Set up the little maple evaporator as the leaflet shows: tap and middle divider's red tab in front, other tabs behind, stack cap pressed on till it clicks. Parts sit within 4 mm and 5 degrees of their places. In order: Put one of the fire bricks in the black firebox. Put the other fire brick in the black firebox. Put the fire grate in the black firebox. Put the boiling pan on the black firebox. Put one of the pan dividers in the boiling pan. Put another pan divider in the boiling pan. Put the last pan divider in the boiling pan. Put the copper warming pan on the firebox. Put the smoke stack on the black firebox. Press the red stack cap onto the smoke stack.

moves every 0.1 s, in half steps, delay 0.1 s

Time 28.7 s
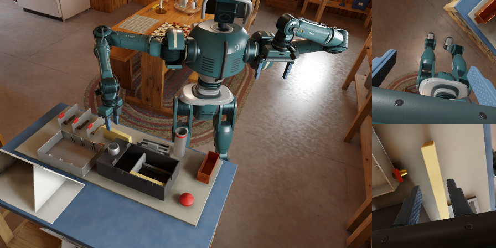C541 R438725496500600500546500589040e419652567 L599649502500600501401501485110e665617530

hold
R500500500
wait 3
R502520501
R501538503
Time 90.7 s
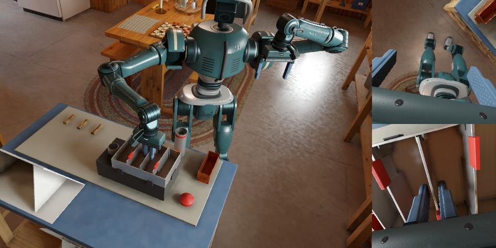C541 R483713443500600499407500537016e438661502 L599649502500600501401501485110e665617531

hold
R500482500
R503460499
R514434504
R534426513
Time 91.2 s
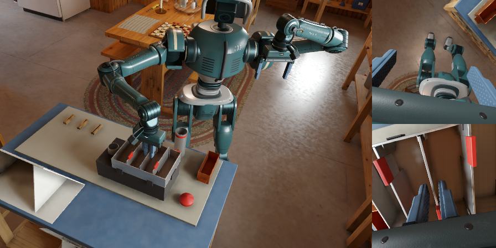C541 R483710443500600499407500537016e438660502 L599649502500600501401501485110e665617531

R569450526
R603486539500500500540
R619516543502502501540
R619534543502502501540
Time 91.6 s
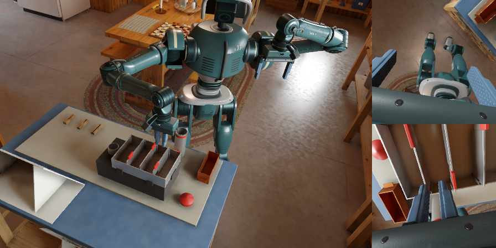C541 R494698447500600499407500537016e443657497 L599649502500600501401501485110e665617531

R617544542500500500540
R615548542500500500538
R611556540e570524461
R607564536
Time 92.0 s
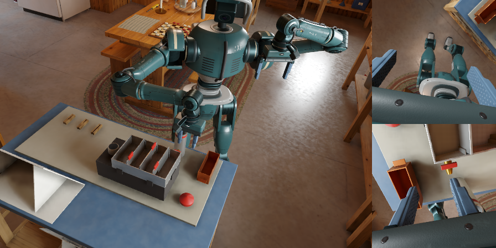C541 R519705456499600499407499538049e456662488 L599649502500600501401501485110e665617531

R597570532
R589574530
R567572523
R542560514
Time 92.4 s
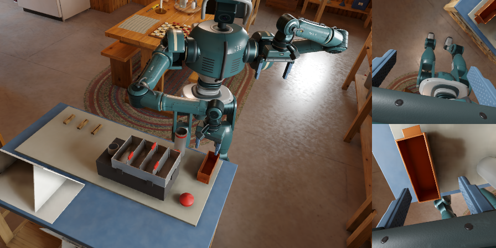C541 R542720464498600500407499538074e472669482 L599649502500600501401501485110e665617531

R519540506
R506518501
hold
hold
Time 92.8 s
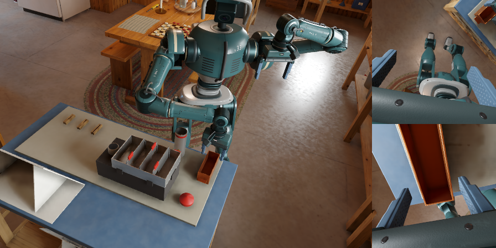C541 R550731467499600500407499538074e477674482 L599649502500600501401501485110e665617531

hold
hold
hold
R498498499
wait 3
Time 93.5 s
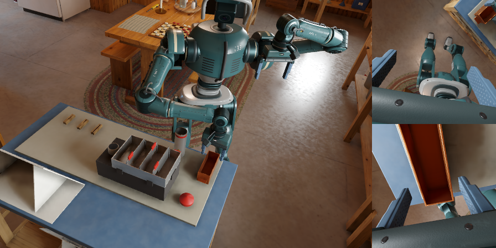C541 R550731467499600499407499538074e477674482 L599649502500600501401501485110e665617531

R498516499
R496530498
R497534501
R500528500
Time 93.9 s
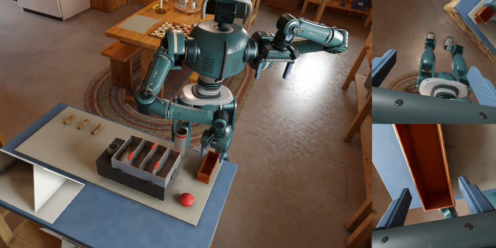C541 R549735466499600499407499538074e476675482 L599649502500600501401501485110e665617531

R502520501
R500512500
hold
hold
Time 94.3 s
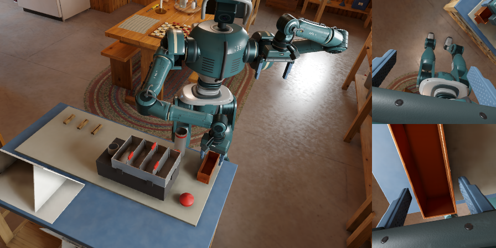C541 R549738466499600499407499538074e477677483 L599649502500600501401501485110e665617531

R500500500500500500460
R500500500500500500460
R500500500500500500460
R500500500500500500460
